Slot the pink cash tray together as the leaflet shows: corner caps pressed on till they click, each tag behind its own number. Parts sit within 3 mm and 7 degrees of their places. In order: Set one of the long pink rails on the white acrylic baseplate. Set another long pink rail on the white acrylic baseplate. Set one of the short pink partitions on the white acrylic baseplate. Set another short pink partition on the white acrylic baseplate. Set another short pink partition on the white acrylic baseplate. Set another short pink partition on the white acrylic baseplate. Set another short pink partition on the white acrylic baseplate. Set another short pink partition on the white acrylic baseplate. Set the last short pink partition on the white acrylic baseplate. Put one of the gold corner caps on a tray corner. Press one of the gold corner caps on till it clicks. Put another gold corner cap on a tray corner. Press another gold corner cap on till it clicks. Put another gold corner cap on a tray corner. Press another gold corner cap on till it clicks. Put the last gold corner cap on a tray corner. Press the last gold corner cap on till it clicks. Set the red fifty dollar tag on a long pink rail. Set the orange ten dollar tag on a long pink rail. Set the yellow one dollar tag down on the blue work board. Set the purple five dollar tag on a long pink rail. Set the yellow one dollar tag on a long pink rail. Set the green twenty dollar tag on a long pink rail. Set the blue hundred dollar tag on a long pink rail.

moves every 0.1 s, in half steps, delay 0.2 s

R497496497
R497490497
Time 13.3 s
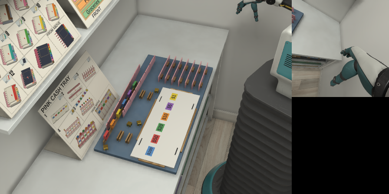C545 R632761670500600500428500570096t515488623i521606624m504606625r487607622l472604602e715740616

R499478499e503478500
R497462500e500466497
R497454500e499458496
R497466497e500466497
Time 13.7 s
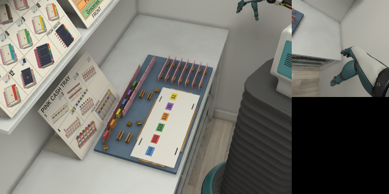C545 R632758670500600499428500570096t515488623i521606624m504606625r487607622l472604602e715739616

R497484497e503480497
hold
hold
hold
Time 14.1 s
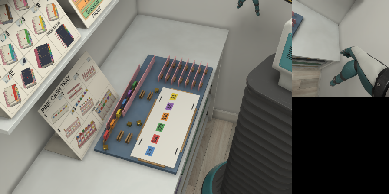C545 R631753670500600500428500570096t515488623i521606624m504606625r487607622l472604602e715733615

hold
hold
B500502503
B500508511
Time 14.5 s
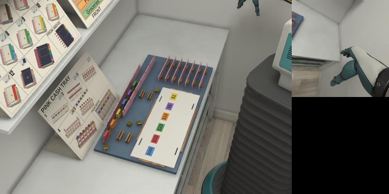C545 R632753670500600500428500570096t515488623i521606624m504606625r487607622l472604602e715733615

B499516522
B499524532
B499530541
B498536549
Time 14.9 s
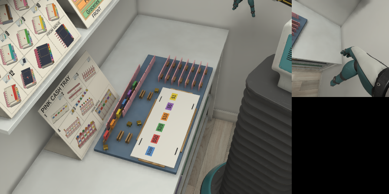C545 R622753666499600499425500566096t515488623i521606624m504606625r487607622l472604602e709733615

B497542557
B497548564
B497551569
B496555575
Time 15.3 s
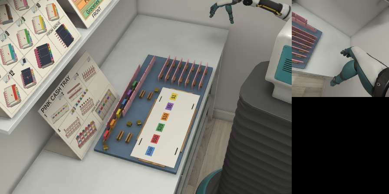C545 R588753647500600499415500553096t515488623i521606624m504606625r487607622l472604602e684733611

B495557578
B495557578
B495558579
B495557577
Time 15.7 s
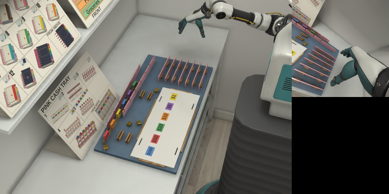C545 R546753611500600499405500533096t515488623i521606624m504606625r487607622l472604602e649733599

B495555574
B496552571
B497548566
B497544560
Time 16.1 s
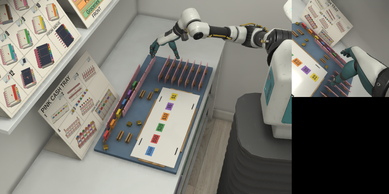C545 R513753565500600500400500510096t515488623i521606624m504606625r487607622l472604602e616732578

B497538552
B498532544
B499526536
B499519526
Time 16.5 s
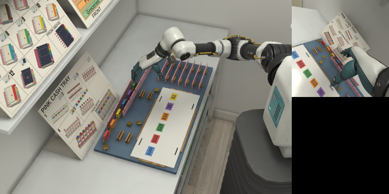C545 R496753527500600500400500492096t515488623i521606624m504606625r487607622l472604602e594732556

B500511515
hold
hold
hold
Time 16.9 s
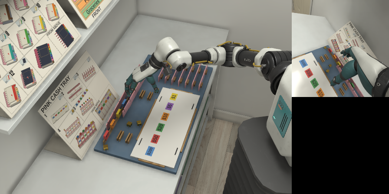C545 R491753511500600500401500485096t515488623i521606624m504606625r487607622l472604602e585732545

hold
hold
hold
hold
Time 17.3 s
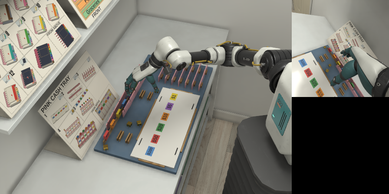C545 R491753513500600499401500485096t515488623i521606624m504606625r487607622l472604602e585732545

hold
hold
hold
hold
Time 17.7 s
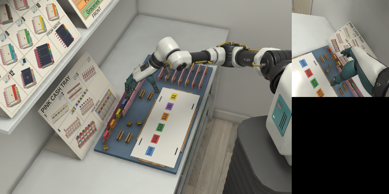C545 R491753512500600500401500485096t515488623i521606624m504606625r487607622l472604602e585733545

R499498499
R493504507500504500500
R485514525497510500500
R478524546496514501500
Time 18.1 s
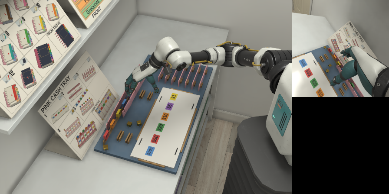C545 R491753513500600500401500486096t515488623i521606624m504606625r487607622l472604602e585733545

R471532566497518503500
R470542584497524503500
R472548601498528504500
R479548614500528506500
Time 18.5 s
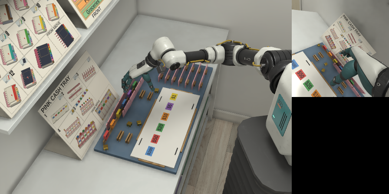C545 R486758522499600497400499495096t515488623i521606624m504606625r487607622l472604602e586731546

R487546623501528507500
R497544627504530507500
R504538623507528507500
R511530611507522507500
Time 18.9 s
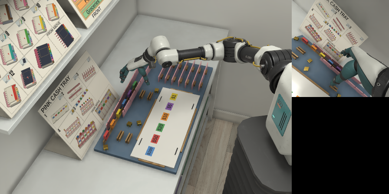C545 R481769546496600496401496515096t515488623i521606624m504606625r487607622l472604602e588729549

R515520594507518507500
R514514570507514504500
R510506546506510503500
R505500520
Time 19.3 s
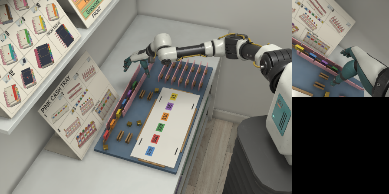C545 R483777573490600502406490533096t515488623i521606624m504606625r487607622l472604602e591726551

hold
R503498497
hold
hold
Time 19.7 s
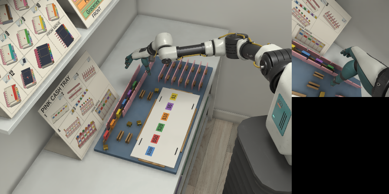C545 R484778577489599504407489536096t515488623i521606624m504606625r487607622l472604602e591725551

hold
hold
R503492494
hold
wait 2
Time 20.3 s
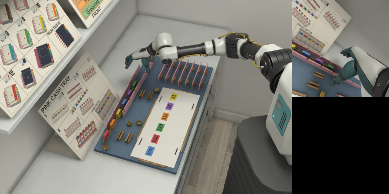C545 R484777577489599504407489536096t515488623i521606624m504606625r487607622l472604602e592725551

hold
Ri501500500r500495501
Rm501500500r500472499l501485506
Ri502500500m502500500r501441477l505454502
Rr502443452l507438477
Rr504470449l505456453
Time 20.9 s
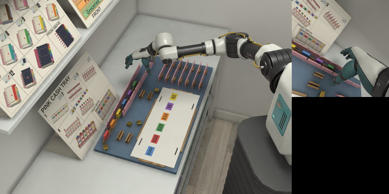C545 R484777577489599504407489536096t515488623i522606624m505606625r487585622l473593607e592724551

Rl502485461
Rl501500480
hold
R501496501t500509501i500488501m500491500r500500499l501500497
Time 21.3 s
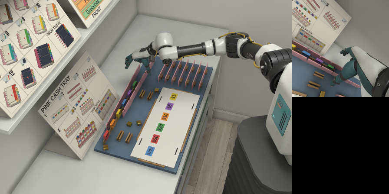C545 R484777577489599504407489536096t515488623i523606624m506606625r490540567l478539564e592724551

R507496513t500512501i500485501m500488500
R509498524t500514501i501487500m500488500
R511502529t500512500i501489500m500488500
R509506527501498501500t500512500i500488500m500488500
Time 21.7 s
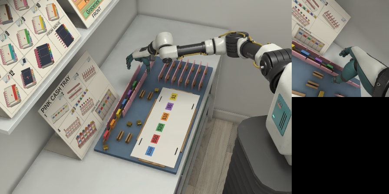C545 R485778579489599504407489536081t515498624i523592625m506596625r490540566l479539560e592724552

R509510524t500512500i500488500m500488500
R509516521t500511500i500488500m500488500
R507520516t500510500i500488500m501488500
R505524511t500509500i500488500m501488500
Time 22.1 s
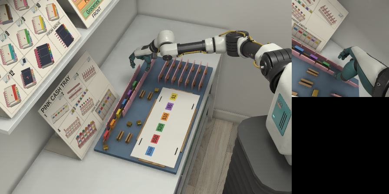C545 R486780585489599504407488535051t515513624i524577625m506581625r490540566l479539560e592723552

R504528504t500510500i500494500m500488500
R503528500t500510500i500495500m500495500
R501528499t500504500m500495500
R501528499t500504500
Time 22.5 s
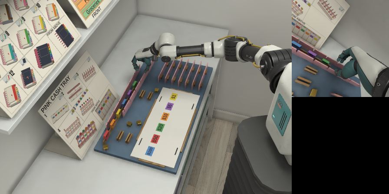C545 R487786588489599504407488535025t515525625i524565626m506566626r490540566l479539560e590728549

R502528496t500506499i499496499m500496499
R502528496t500502500i500499500m500499500
R501526499i500501500
R501520499t500499500
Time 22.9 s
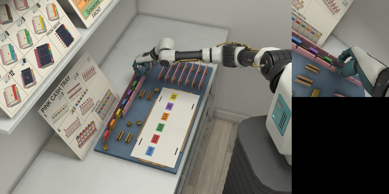C545 R487793588489599504407488535014t515532624i523561625m507562625r490540566l479539560e588733546

R502510496i500501500
hold
hold
hold
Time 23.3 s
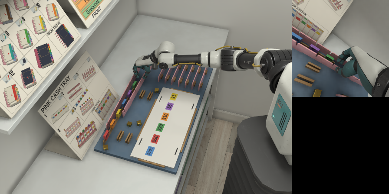C545 R487797588489599504407488535016t515531624i524562625m507562626r490540566l479539560e587737543

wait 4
R503508497
R503522497
R500526497500498503500
R499522499
